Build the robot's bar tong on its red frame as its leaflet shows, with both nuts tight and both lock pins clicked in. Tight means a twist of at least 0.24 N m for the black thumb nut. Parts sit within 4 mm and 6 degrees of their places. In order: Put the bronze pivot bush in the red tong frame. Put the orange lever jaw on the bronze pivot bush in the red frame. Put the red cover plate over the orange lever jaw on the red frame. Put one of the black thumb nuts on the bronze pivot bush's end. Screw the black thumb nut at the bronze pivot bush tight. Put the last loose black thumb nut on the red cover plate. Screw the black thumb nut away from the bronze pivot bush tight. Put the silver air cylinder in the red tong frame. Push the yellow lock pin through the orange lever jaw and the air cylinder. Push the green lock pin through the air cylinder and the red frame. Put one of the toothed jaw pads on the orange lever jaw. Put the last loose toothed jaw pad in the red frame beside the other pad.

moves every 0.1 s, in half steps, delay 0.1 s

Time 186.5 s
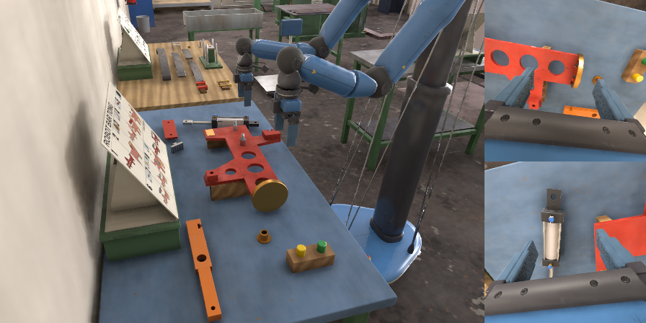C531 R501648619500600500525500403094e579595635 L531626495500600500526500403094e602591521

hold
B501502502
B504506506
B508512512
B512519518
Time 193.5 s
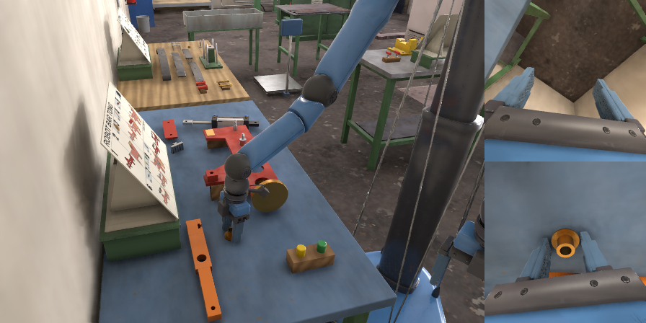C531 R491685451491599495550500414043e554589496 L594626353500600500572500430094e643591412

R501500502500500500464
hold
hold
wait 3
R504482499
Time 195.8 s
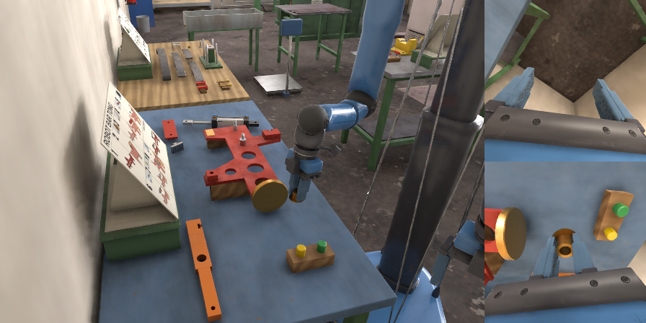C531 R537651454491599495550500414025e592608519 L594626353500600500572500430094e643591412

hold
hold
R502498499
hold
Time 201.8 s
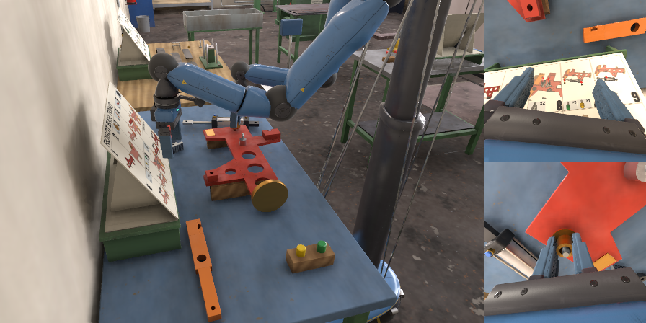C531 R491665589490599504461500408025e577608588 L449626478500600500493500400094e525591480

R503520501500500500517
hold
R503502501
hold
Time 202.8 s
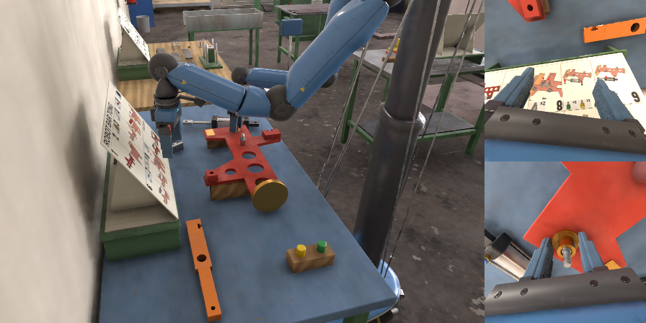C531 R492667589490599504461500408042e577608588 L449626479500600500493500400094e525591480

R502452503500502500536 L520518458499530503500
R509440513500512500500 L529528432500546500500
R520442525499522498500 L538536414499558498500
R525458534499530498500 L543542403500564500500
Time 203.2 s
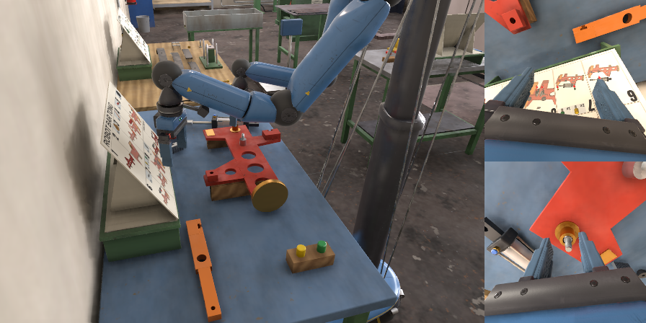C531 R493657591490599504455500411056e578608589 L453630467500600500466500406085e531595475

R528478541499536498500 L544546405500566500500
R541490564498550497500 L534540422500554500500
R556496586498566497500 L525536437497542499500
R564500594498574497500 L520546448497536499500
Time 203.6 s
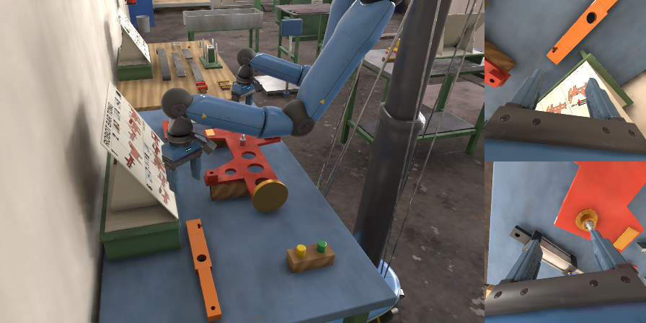C531 R501652603494600505428499431078e583609589 L462640448500600501429500430068e537598469

R567502595498578497500 L521562452498534501500
R565500596498580497500 L521580449500534500500
R566498593496580498500 L523592445500536500500
R567498592496580498500 L525594444498538501500
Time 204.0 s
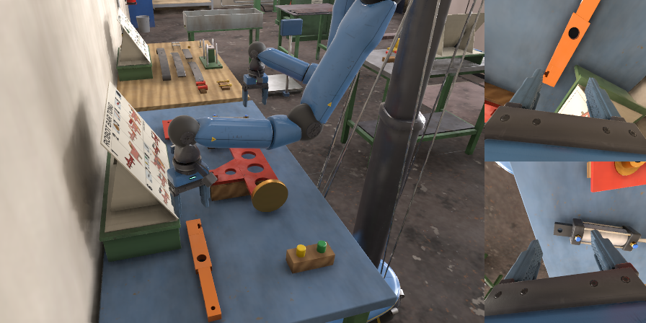C531 R516652625499600504401500484078e587609588 L467656436501600500412501452068e541599465

R567498592497578499500 L525592447498536501500
R566498593497578499500 L517574464498524501500
R561498589497574499500 L509552482498512501500
R547500572500560500500 L503526493
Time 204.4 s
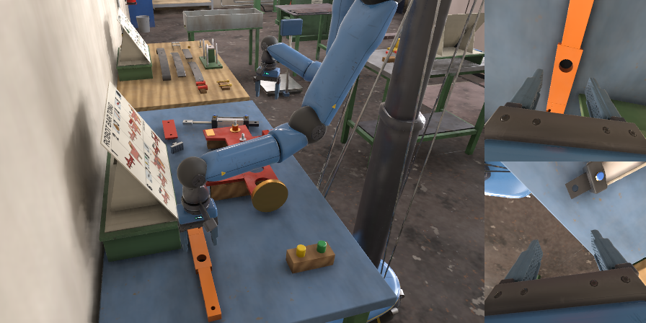C531 R530652645500600500410500543078e585609590 L471674427500600500404500472068e540598462

R532500551500542500500 L500506500
R516500528500522500500
hold
hold
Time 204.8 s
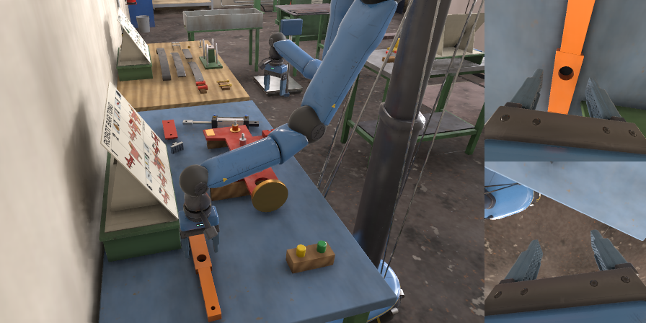C531 R536652655500600499425500566078e584609592 L472676426500600499404500473068e540598462

hold
hold
L499516498
L499532496
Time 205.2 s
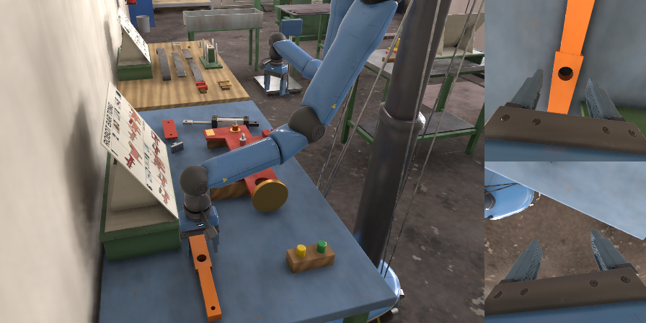C531 R536652654500600500424500565078e584609592 L471677426500600499404500473068e540598461

L499536496
L499532498501502502460
L499522498501502502460
L499510498500500500460
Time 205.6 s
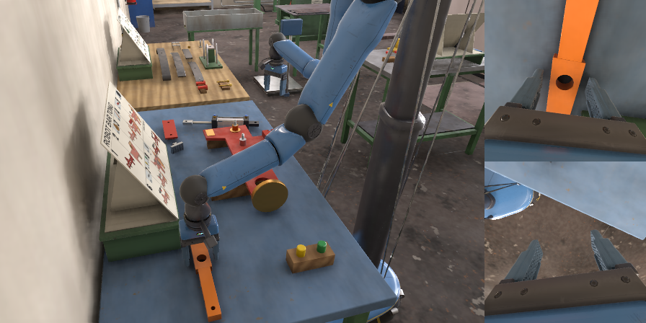C531 R536652654500600500424500565078e584609592 L471684426500600500403500474068e537596459

hold
L501498502500500500460
L498498501500500500460
L497498499500500500490
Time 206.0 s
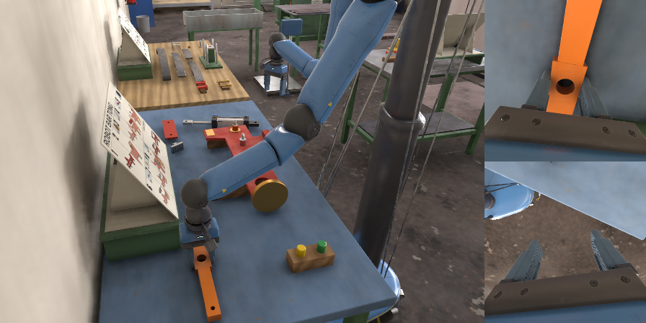C531 R536652654500600500424500565078e584609592 L472685425500600500403500474043e536595459

L497498499498500501490
R500500500 L497498499500500500490
hold
hold
L498476508500502500500
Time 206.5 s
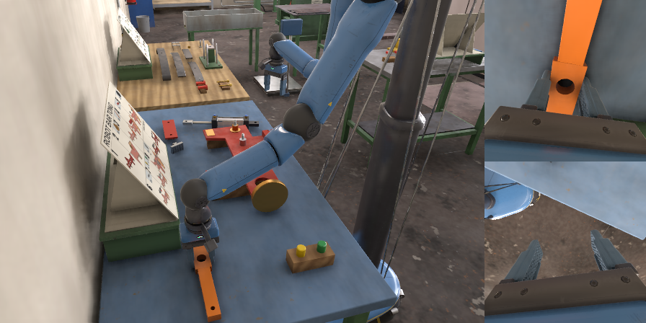C531 R536652654500600500424500565078e584609592 L472685425500600500403500474044e537596459

L500454522500506500500
L500428543499512503500
L509404566499518503500
L515402582499520503500
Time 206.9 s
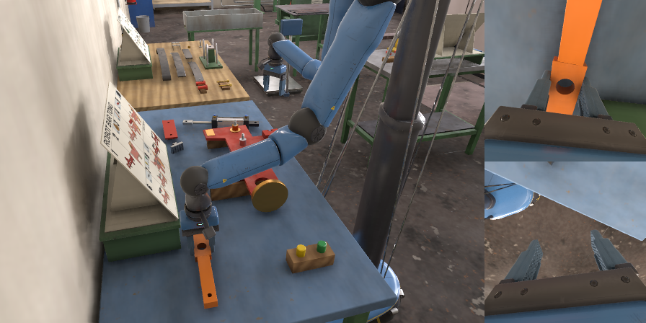C531 R535652654500600500424500565078e584609592 L472674435501600500402501483044e545601466

L514412585499522503500
L511426580500522500500
L505438572500518500500
L502454564501516502500
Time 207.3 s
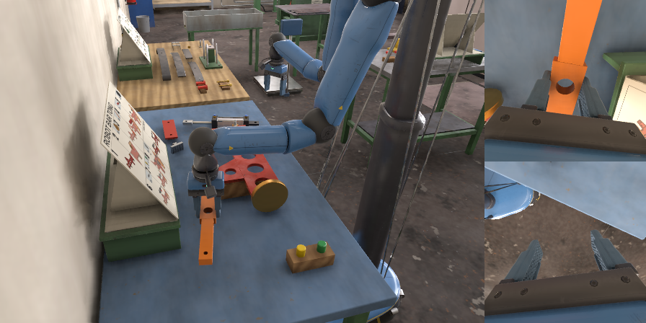C531 R536652654500600500424500565078e584609592 L475660452500600499400500498044e552605474

L505466564501518502500
L512472581501522502500
L517474600501526502500
L519476606503526501500
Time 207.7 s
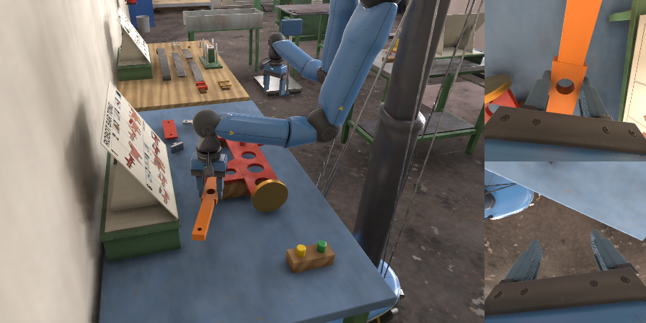C531 R536652654500600500424500565078e584609592 L477657470500600499401500515044e557606479

L514478606503526501500
L510480604500528500500
L511478601500528500500
L512476603503526501500
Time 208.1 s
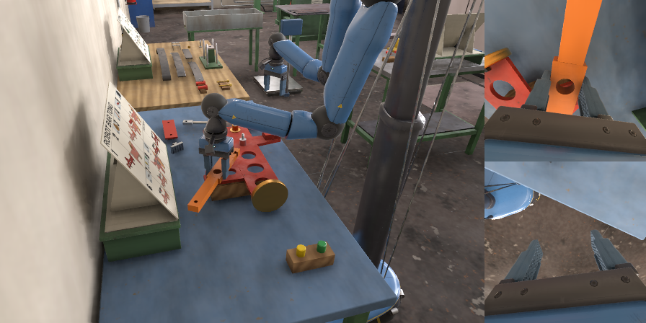C531 R536652654500600500424500565078e584609592 L480656493500600499407501536044e559607484

L511476606503526501500
L511476606503528501500
L513476605503528501500
L512478603503528501500
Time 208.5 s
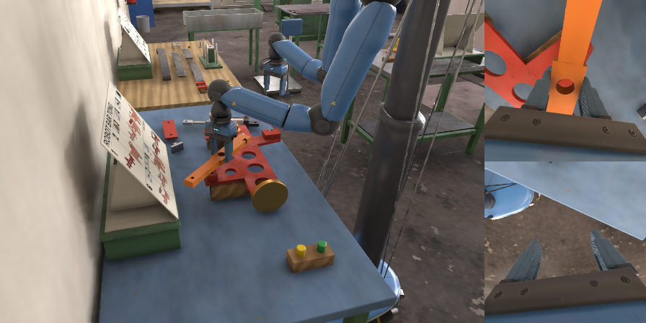C531 R536652654500600500424500565078e584609592 L483654516500600499416500555044e557606489

L509478603501528502500
L508478601500526500500
L510478600503526501500
L512478603503528501500
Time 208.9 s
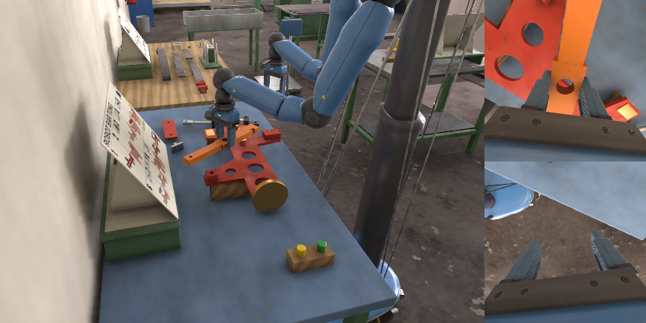C531 R536652654500600500424500565078e584609592 L485653538500600499430500571044e553604497

L514478606502528499500
L513478608503526501500
L511482609503526501500
L511480609501528502500
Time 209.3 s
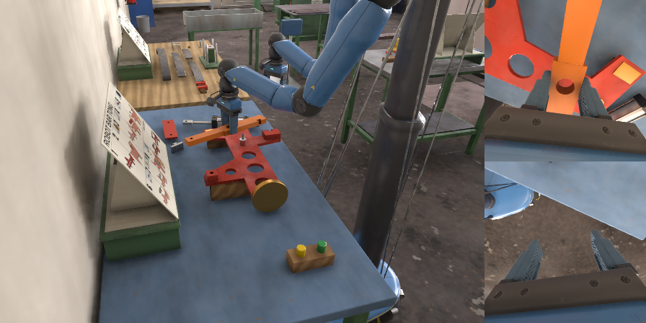C531 R536652654500600500424500565078e584609592 L488652562500600500447500585044e547599509

L513474608501528502500
L515474604502526499500
L512480596502524499500
L508492569501516502500
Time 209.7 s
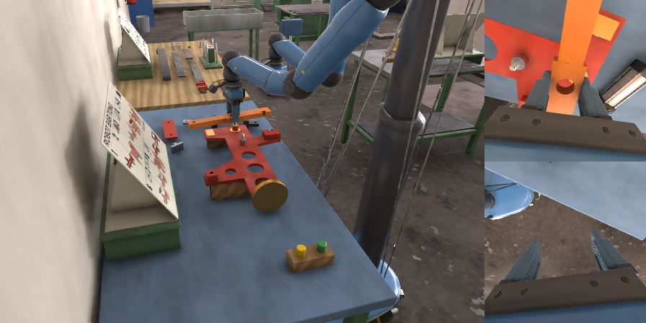C531 R536652655500600500424500565078e584609592 L490651584500600499466501594044e542589524

L504502538501508502500
L502498513503504501500
L499488503
hold
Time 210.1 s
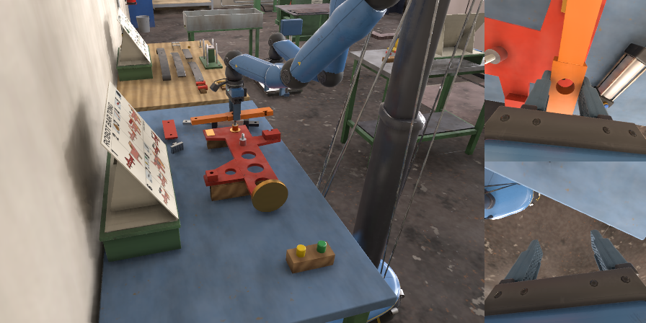C531 R536652655500600500424500565078e584609592 L491654590500600500470500595044e541587528

hold
hold
hold
L501484502
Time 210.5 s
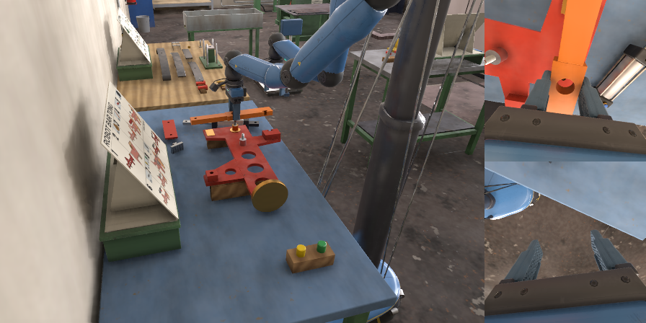C531 R536652655500600500424500565078e584609592 L491654590500600500470500595044e541587528

L503482501
hold
hold
hold
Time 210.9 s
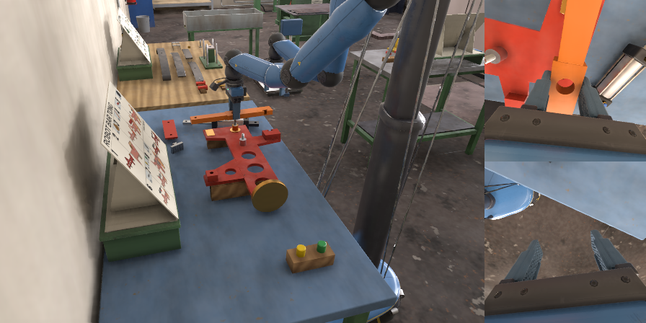C531 R536652654500600500424500565078e584609592 L491653590500600500470500595044e541587528

hold
L505496497500504500500
L507506493500508500500
L507514493500506500500
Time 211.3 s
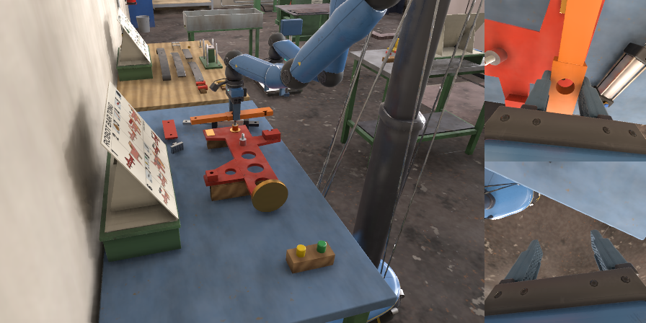C531 R536652655500600500424500565078e584609592 L491655589500600500473500596044e542587527

L505516497
L503512498
L502506499
L500502500
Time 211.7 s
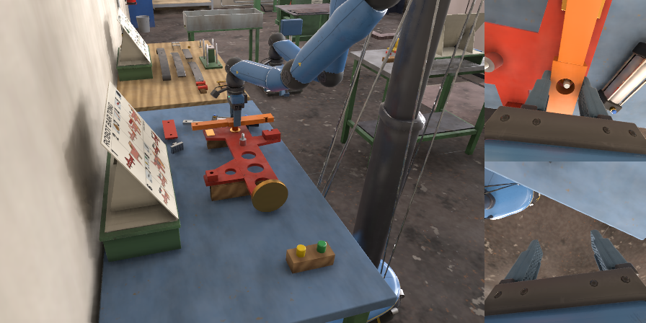C531 R536652654500600500424500565078e584609592 L492661589500600500474500596044e541587527

L501498497
L501496497
hold
hold
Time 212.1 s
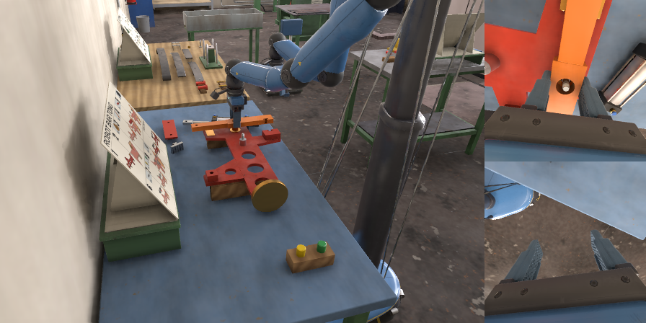C531 R536652654500600500424500565078e584609592 L492662589499600501474499596044e541586528

hold
L502490496
L503486498
hold
hold
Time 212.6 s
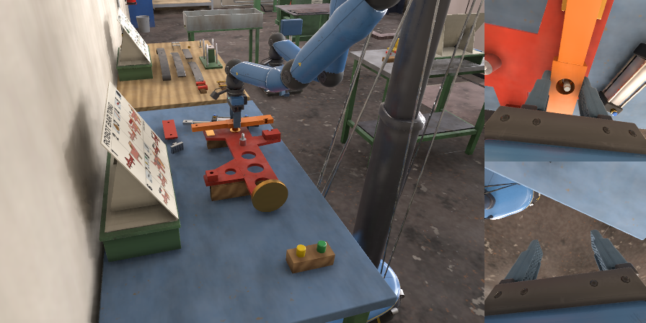C531 R536652654500600500424500565078e584609592 L492662588500600500474500596044e541587527

L503490501
L503494501
hold
L503496501
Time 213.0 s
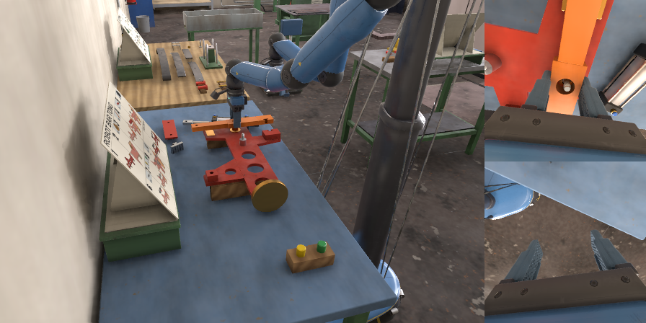C531 R536652654500600500424500565078e584609592 L492662588499600501474499596044e541587527

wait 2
L503490501
L503486501
hold
L501486502
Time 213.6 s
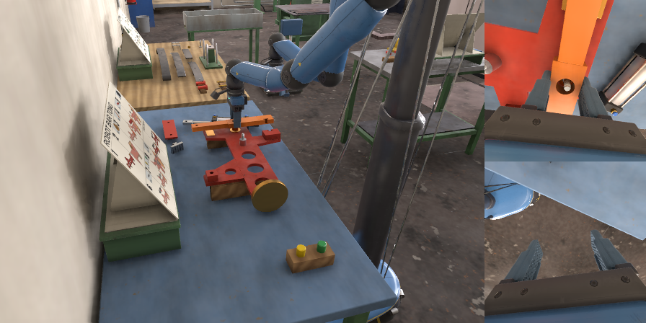C531 R536652655500600500424500565078e584609592 L492662588500600500474500596044e542587527

L499490503
L501494502
L500496500
hold
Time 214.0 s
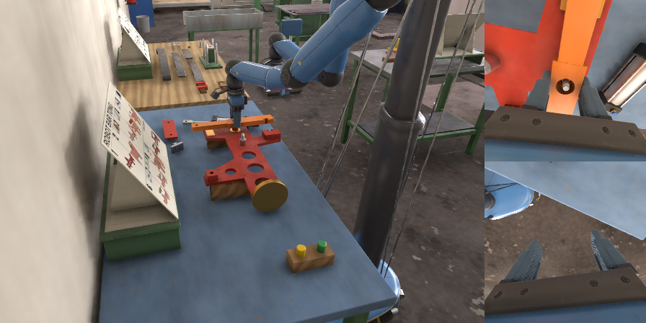C531 R536652654500600500424500565078e584609592 L492662589500600501474499596044e541586528

hold
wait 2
L502494499
L500492500
L500490500
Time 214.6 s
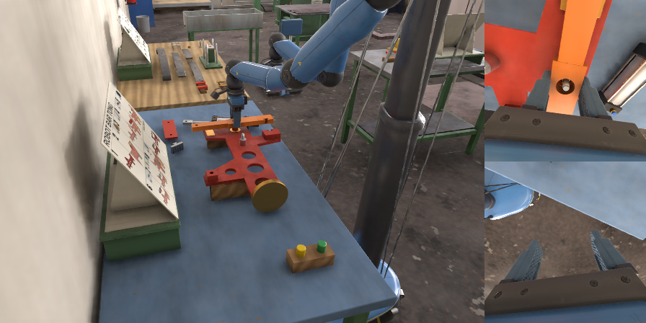C531 R536652654500600500424500565078e584609592 L492662589500600501474499596044e541586528

L502490499
L503488498
L501488497
L499490498
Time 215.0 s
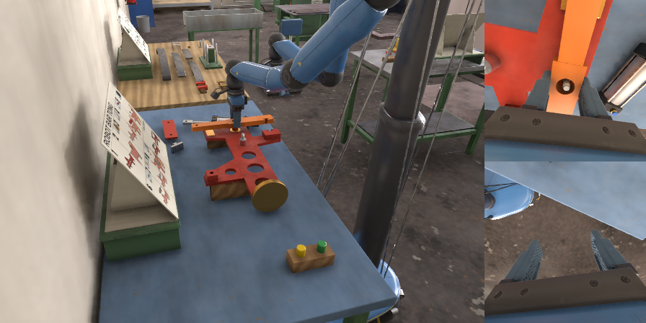C531 R536652655500600500424500565078e584609592 L492662589500600500474500596044e541587527

hold
L498490501
hold
L498490504
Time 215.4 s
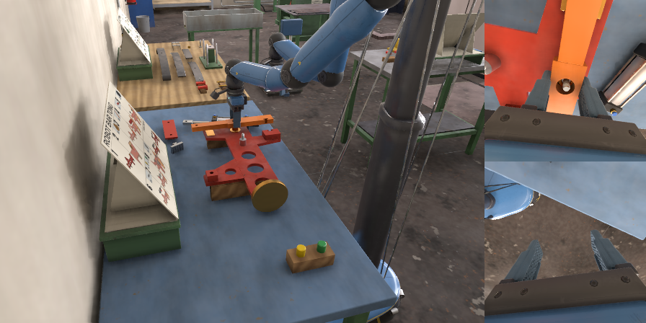C531 R536652654500600500424500565078e584609592 L492662589500600500474500596044e541586528

L501490504
L502490506
hold
L506490501
